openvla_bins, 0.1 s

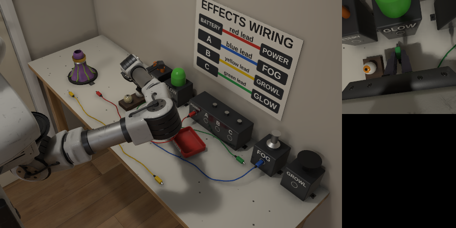R -54 -73 1367, 37 42 83, 69 48 -54, 12. Base. Camera 923, -1 -75 -67

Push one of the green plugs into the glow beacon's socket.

132 129 130 128 129 129 0 128 128 128
